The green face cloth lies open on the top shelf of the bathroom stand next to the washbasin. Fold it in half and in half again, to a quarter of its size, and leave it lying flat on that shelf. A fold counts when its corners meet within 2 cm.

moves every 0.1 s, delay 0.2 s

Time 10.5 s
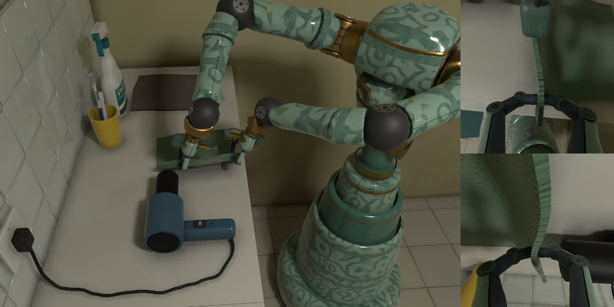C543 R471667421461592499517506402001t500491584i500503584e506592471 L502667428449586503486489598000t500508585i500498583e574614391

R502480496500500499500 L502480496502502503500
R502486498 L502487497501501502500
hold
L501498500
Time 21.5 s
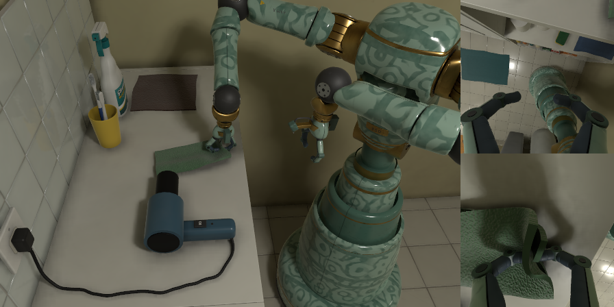C543 R496680446491600498596510527003t500489578i500504579e506599497 L544644406486599497478499598032t500522585i500479585e599601368

Rt500513495i500481485
R501496500501500498500t500512495i500482486
R500491501501501494500t500511496i500482488
R498487500502501492500
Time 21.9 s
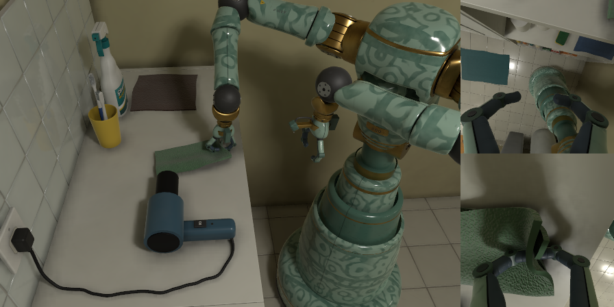C543 R496680446491600498596510527002t500490580i500504581e506599497 L544644406486599497478499598032t500522585i500479585e599601368

R496482500502500492500t500512493i500482485
R492479498502500493500
R488478497502500493500
R485480495502500493500i500482485
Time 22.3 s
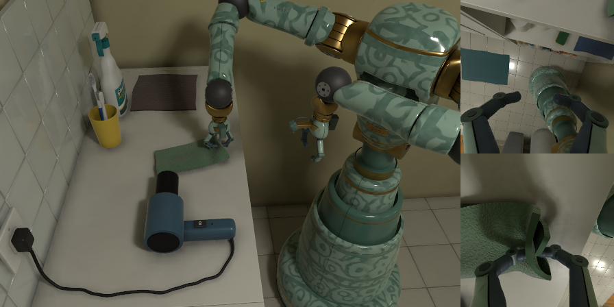C543 R494675446501600500596499527002t500491583i500503584e506598498 L544644406486599497478499598032t500522585i500479585e599601368

R481482494502500493500
R478484494502500493500
R476487494502500493500
R474492493502500493500
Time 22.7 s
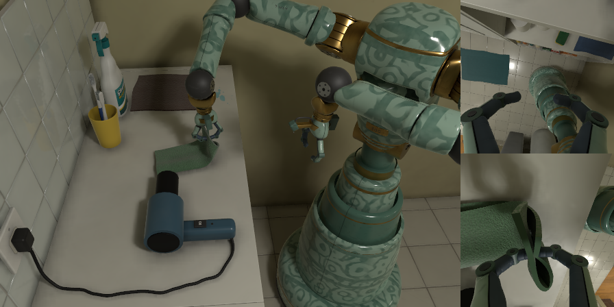C543 R487666444511599503596488527002t500491583i500504584e506596495 L544644406486599497478500598032t500522585i500479585e599601368

R473497493502500493500
R480500495502500495500
R492500498
Rt500511493
